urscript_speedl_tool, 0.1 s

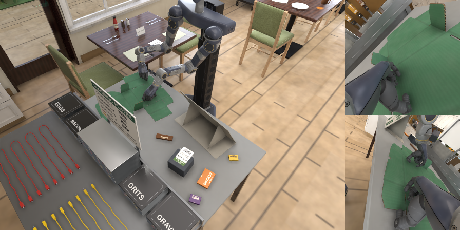R -227 1254 1532, 3 99 -13, 24 -14 -96, 32, tips 15 14 108, 16 79 109, 6 43 74, -10 40 66, -22 39 60. L -180 1254 1283, -1 100 -1, 80 1 60, 33, tips 16 -14 108, 15 -80 109, 6 -44 74, -10 -40 66, -21 -39 60. Base. Camera 2035, 0 75 67, 100 0 0

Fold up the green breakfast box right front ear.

speedl(in_tool([0.002, -0.033, -0.014, -0.15, -0.04, 0.09]), a=5) # right
rq_move(172) # right
set_thumb([0.005, 0.011, 0.010]) # right
set_index([0.000, 0.000, 0.000]) # right
set_middle([0.000, 0.000, 0.000]) # right
set_ring([0.000, 0.000, 0.000]) # right
set_little([0.000, 0.000, 0.000]) # right
speedl(in_tool([-0.079, 0.121, -0.072, -0.01, 0.00, 0.35]), a=5) # left
rq_move(166) # left
set_thumb([0.000, 0.000, 0.000]) # left
set_index([0.000, 0.000, 0.000]) # left
set_middle([0.000, 0.000, 0.000]) # left
set_ring([0.000, 0.000, 0.000]) # left
set_little([0.000, 0.000, 0.000]) # left
set_base([0.000, 0.000, 0.00])
